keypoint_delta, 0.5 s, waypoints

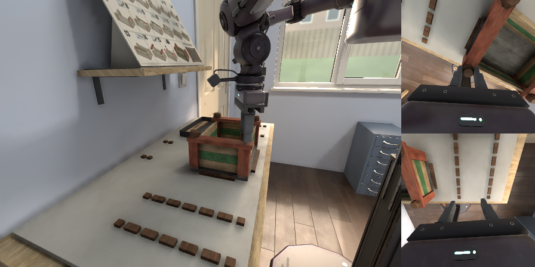R 236 126 855, 0 100 0, 29 0 96, 60. L 116 177 465, 0 100 1, -1 -1 100, 26. Camera 323, -1 34 94, 100 3 0

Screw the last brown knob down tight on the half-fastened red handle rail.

R500500500 L499504500501500473500500525
